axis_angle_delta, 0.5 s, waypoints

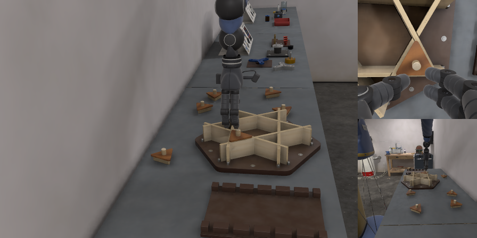R 732 -23 129, 2 8 -100, 23 97 9, 22, tips 0 -23 177, 15 21 178, -15 21 178. Camera 831 1173 669, 6 -91 -40, -100 -3 -7

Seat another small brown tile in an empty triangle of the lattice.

position: 19.7 -0.3 -0.5; rotation: -0.08 -0.09 -0.99 19.8; gripper: 2.2; thumb: 0.0 0.0 0.0; index: 0.0 0.0 0.0; middle: 0.0 0.0 0.0
